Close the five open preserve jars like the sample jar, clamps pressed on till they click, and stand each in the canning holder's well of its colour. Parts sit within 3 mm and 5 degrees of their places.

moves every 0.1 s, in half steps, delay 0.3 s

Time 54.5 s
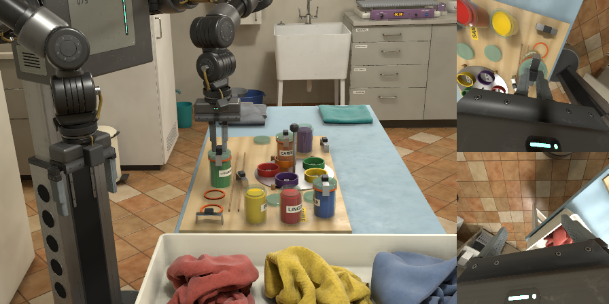C521 R425617489500600500562500578110e378506495 L490625571500600500400500509015e514531622

R502494509 L500494510
hold
hold
hold
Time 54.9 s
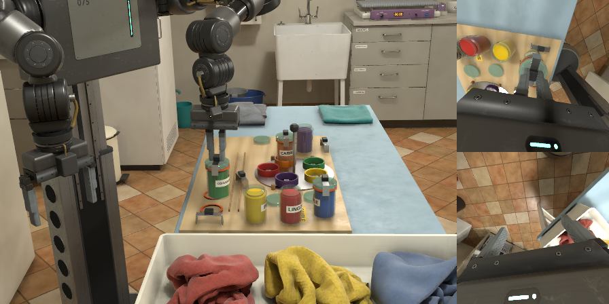C521 R419618482500600500568500574110e372506492 L489625560500600500401500516015e517531609

hold
hold
L501496504500498500500
L501496504
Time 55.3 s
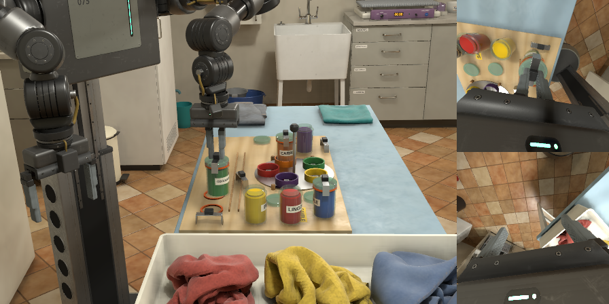C521 R418617483500600500568500574110e372506492 L488624561500600500401500516015e517531609

hold
hold
hold
hold
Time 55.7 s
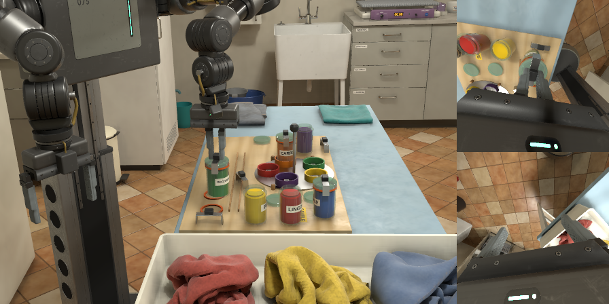C521 R418617483500600500568500573110e372506492 L488624561500600500401500516015e517531609

hold
hold
L502484503
L507472502e502470506
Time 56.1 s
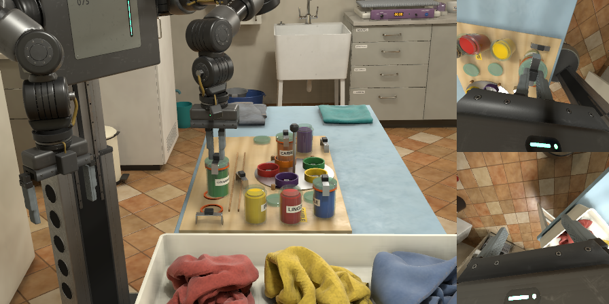C521 R418617483500600500568500573110e372506492 L488624561500600500401500516015e517531609

L528458503e507450515
L552450507e516448526
L581452512500498500500e524456537
L602462516
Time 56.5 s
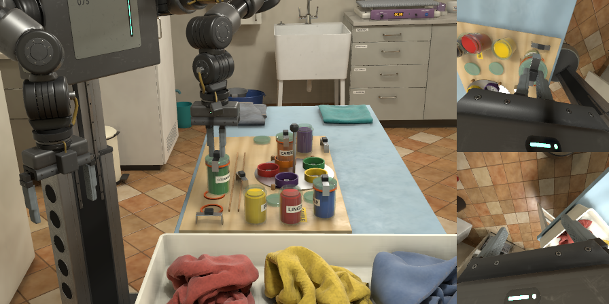C521 R418617483500600500568500573110e372506492 L489622561500600500401500516015e517529609

L613478520500498500500
L616490523500498500500
L615500531
L612506538499496498500
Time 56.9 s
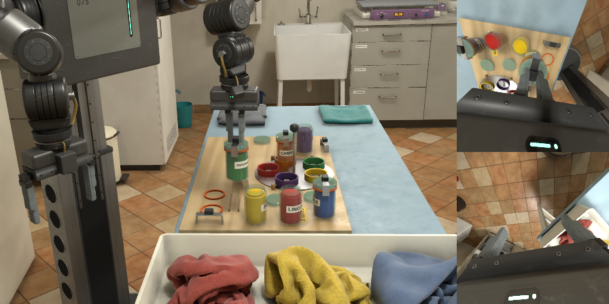C521 R418617483500600500568500573110e372506492 L503614563500600500401500515015e522520616

L606510549
L603512558
L592516570500498500500
L579520580500496500500
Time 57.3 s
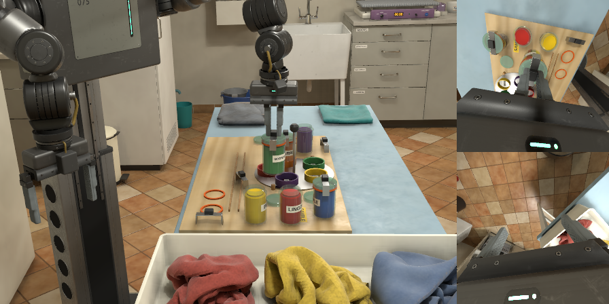C521 R418617483500600500568500573110e372506492 L526613568499600500401499513015e528520625

L568522592502496499500
L556520599
L544520606500498500500
L533520609500496500500
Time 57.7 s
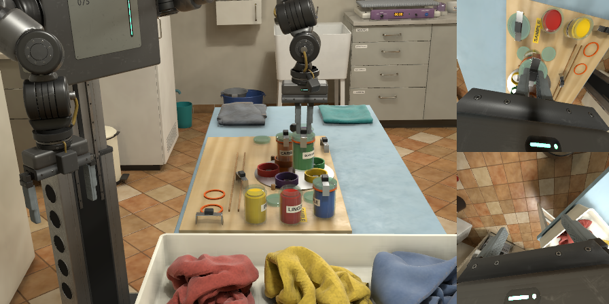C521 R418617483500600500568500573110e372506492 L545617582499600500401499511015e536522638

L524522614
L519522613
L513522612500498500500
L509524608
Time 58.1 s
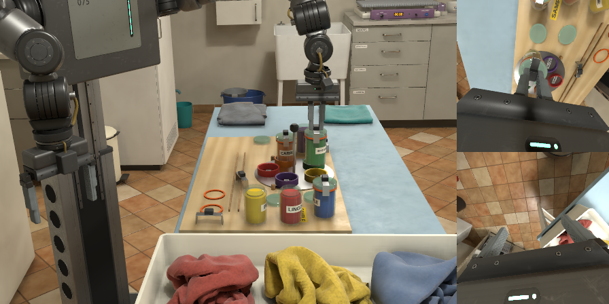C521 R418617483500600500568500573110e372506492 L555622602500600500400500509015e542524656

L504524592501498502500
L502524573e500528567
L502522547e500532551
L501518527e499530531
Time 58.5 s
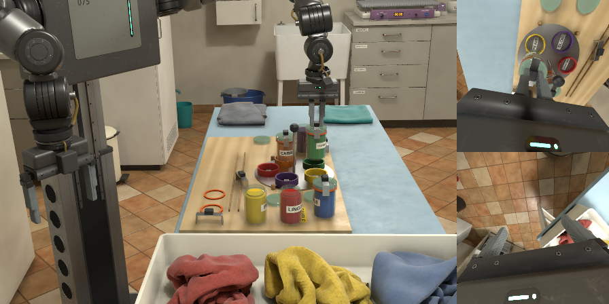C521 R418617483500600500568500573110e372506492 L559627625500600500400500508015e545527676

L500508510e500512513
Le500504503
L499496498
hold
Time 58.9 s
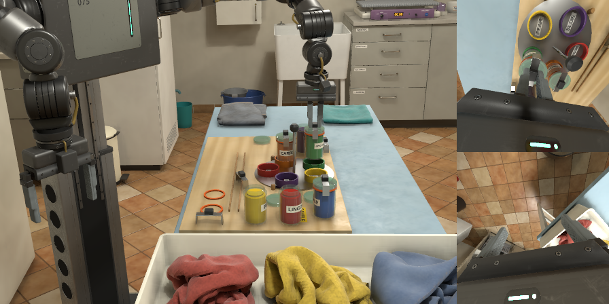C521 R418617483500600500568500573110e372506492 L559632636499600500400499508015e545533687

hold
L500504500499500498500
L502510499
L500518500
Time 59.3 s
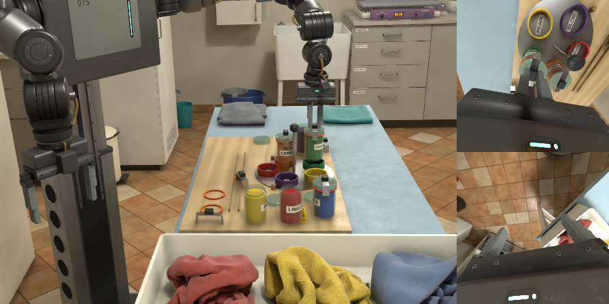C521 R418617483500600500568500573110e371507492 L559632636499600500400499508015e545533687

L499522498
L497522500
L499520498
L500514500
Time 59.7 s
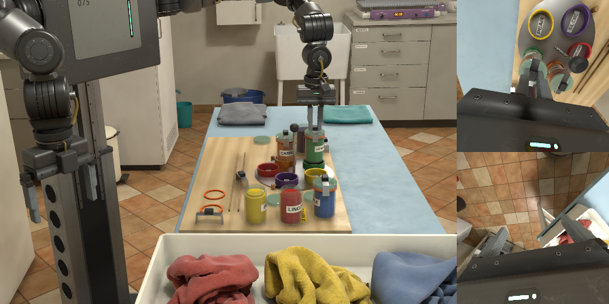C521 R418617483500600500568500573110e372507492 L560635636500600500400500508015e545535687

L500510500500500500514
L500504500
hold
hold
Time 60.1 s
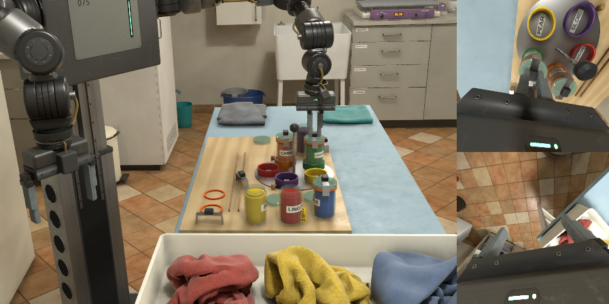C521 R418617483500600500568500573110e372507492 L559639636500600500400500508015e545537686

L498498501500500500540
L498488501500500500540
L500474503500500500529
L500466516
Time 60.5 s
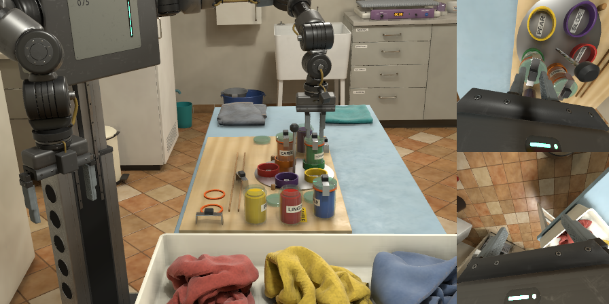C521 R418617483500600500568500573110e372507492 L559640636500600500400500508029e545538685

L497466535
L496480565500498500500
L494496592
L495510612500498500500
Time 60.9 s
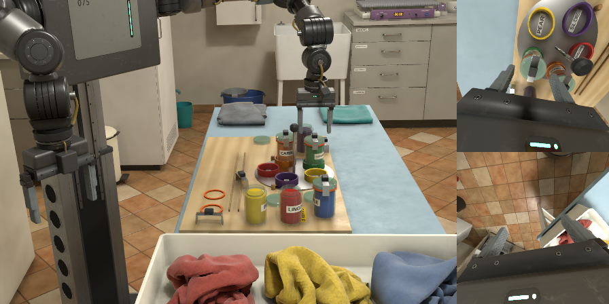C521 R418617483500600500568500573110e372507492 L559636637500600500400500508072e545535688

L494516617500498500500
L494520620500496500500
L492522619
L494530617
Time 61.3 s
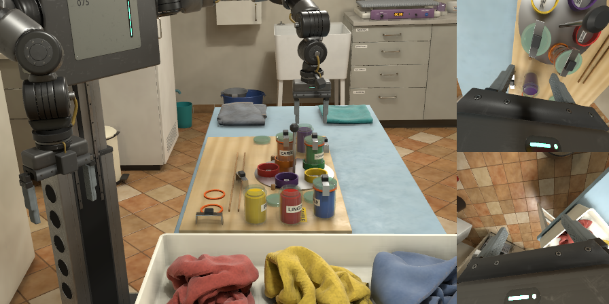C521 R418617483500600500568500573110e371507492 L559634653500600500400500507072e541535704

L495540612500498500500
L496556603
L497570589500496500500
L497574561
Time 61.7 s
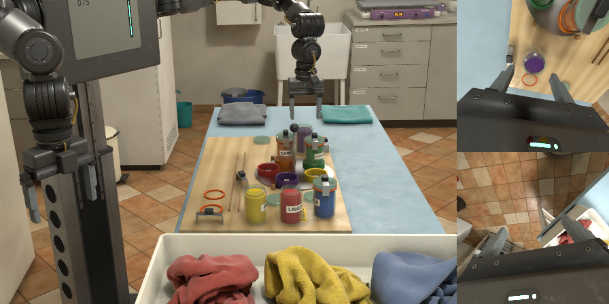C521 R418617483500600500568500573110e371507492 L557638677500600500400500505072e533539724

L499568534
L500552513e504520489
L499534506e504518492
L497516502e502510496
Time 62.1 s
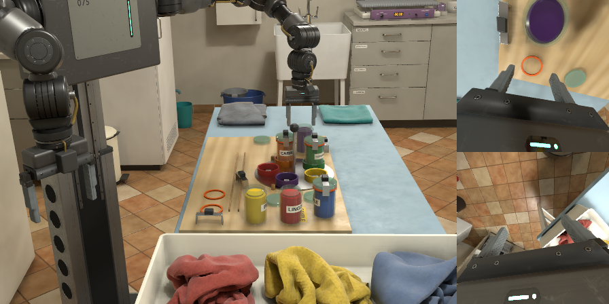C521 R418617483500600500568500573110e371507492 L557652695500600500400500503072e527543732

Le500504500
hold
hold
hold
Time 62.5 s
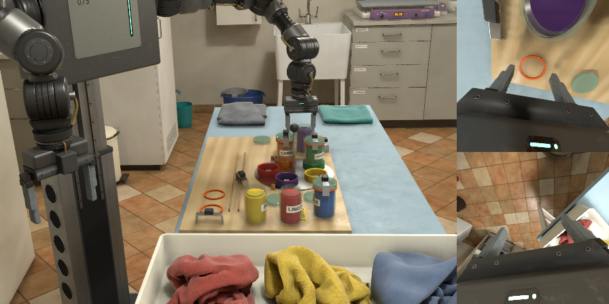C521 R418617483500600500568500573110e372506492 L557660697500600500400500503072e528546730

hold
L502508499
L503516498
L502522499
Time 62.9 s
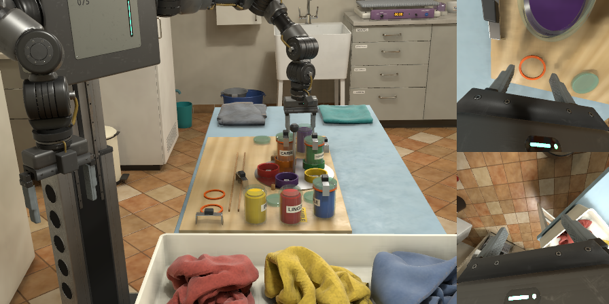C521 R418617483500600500568500573110e372506492 L556659697500600500400500503072e528546731

L502522499
L499520498
L500512500
hold
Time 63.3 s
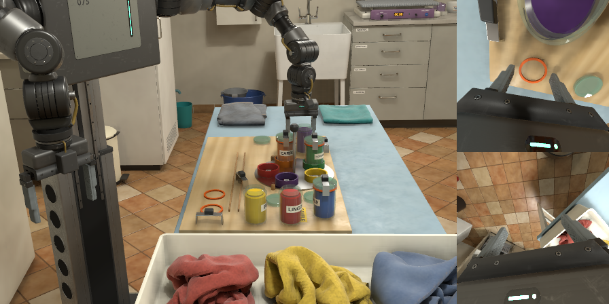C521 R418617483500600500568500573110e372506492 L557663697500600500400500503072e529547729

hold
hold
L500500500500500500481
hold
hold
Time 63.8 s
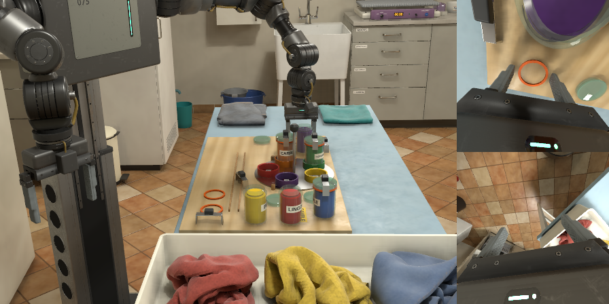C521 R418617483500600500568500573110e372506492 L557665697500600500400500503072e530549727

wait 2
L498500501500500500492
L498494501
L498484501
L500466500
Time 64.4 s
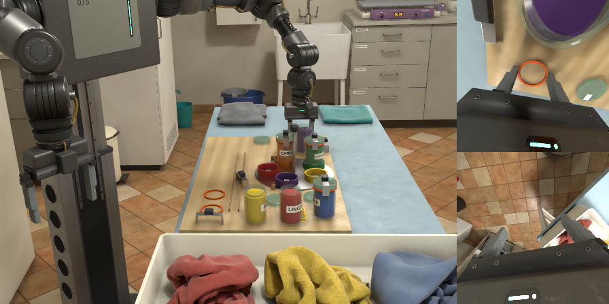C521 R418617483500600500568500573110e372506492 L557665697500600500400500503058e530549727

L502446499
L501426494
L500410487501498502500
L499412473501496502500
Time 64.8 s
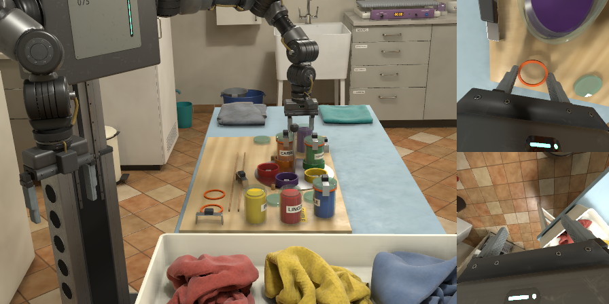C521 R418617483500600500568500573110e372506492 L557660697500600499400500503058e529547729

L500426452501494502500
L500446433501494502500
L502462416501494502500
L501480418500496500500
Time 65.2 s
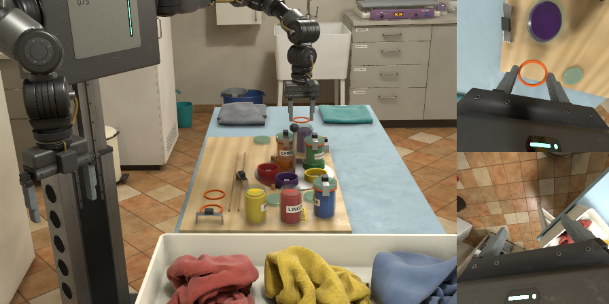C521 R418617483500600500568500573110e372506492 L557644693500600500400500501058e525543735

L499498429500496500500
L497512451e524498460
L499518473
L501514492
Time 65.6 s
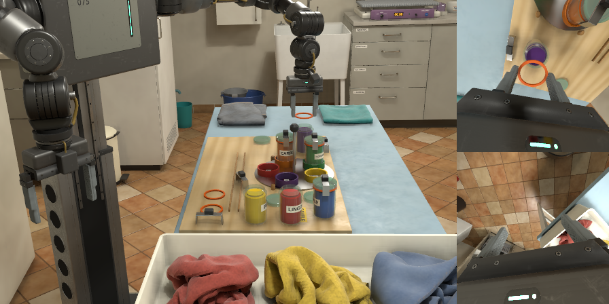C521 R418617483500600500568500573110e372506492 L557637678500600500400500497058e531541727

L500508500
hold
hold
hold
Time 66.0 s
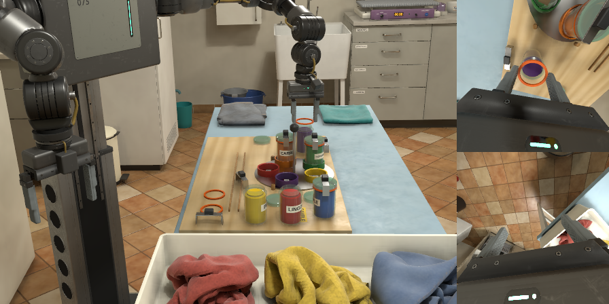C521 R418617483500600500568500573110e372506492 L557640673500600500400500497058e534542721

L499506498
L500514500
L500522500
L500524500
L500522500
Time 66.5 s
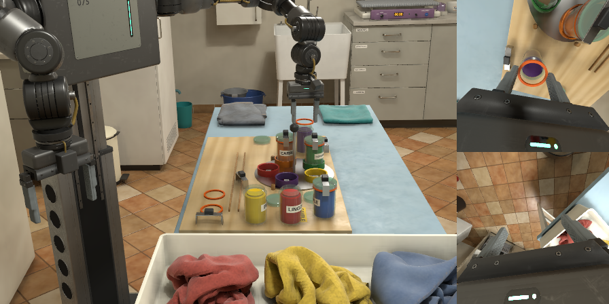C521 R418617483500600500568500573110e372506492 L557640673500600500400500497058e534542721

L500514500500500500515
L500506500500500500514
hold
L500500500
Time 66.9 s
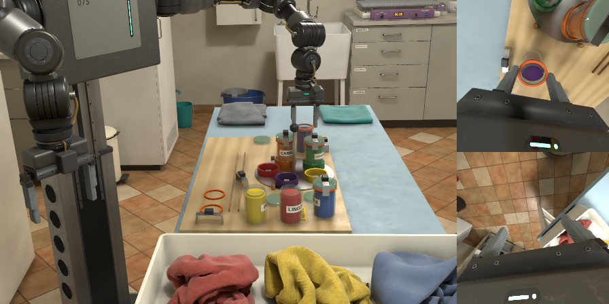C521 R418617483500600500568500573110e372506492 L557645673500600500400500497058e535543719

L500498500
L500490500
L498478501
L492466506
L483460514
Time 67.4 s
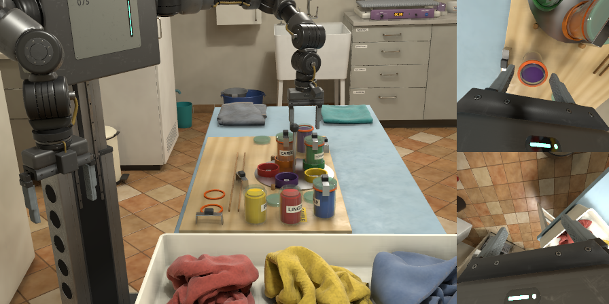C521 R418617483500600500568500573110e372506492 L557646673500600500400500497072e535544719

L467472526
L448490541
L433510557
L423524564
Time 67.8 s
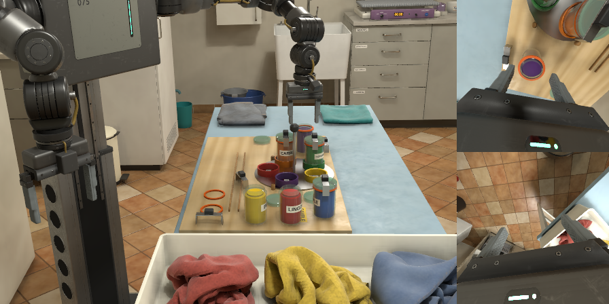C521 R418617483500600500568500573110e372506492 L556640674500600500400500497072e533542723

L420536567
L423542564
L426548562500502500500
L433552554
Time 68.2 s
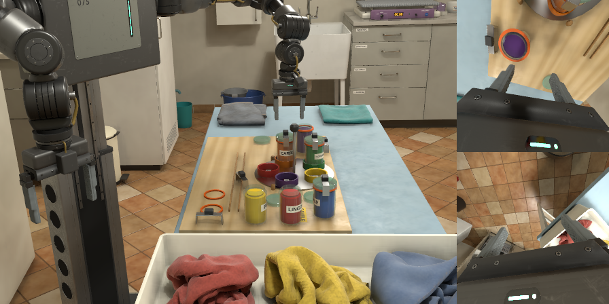C521 R418617483500600500568500573110e372506492 L543641684500600500400500497072e526542734

L447554542
L464548529
L483538514
L494526505
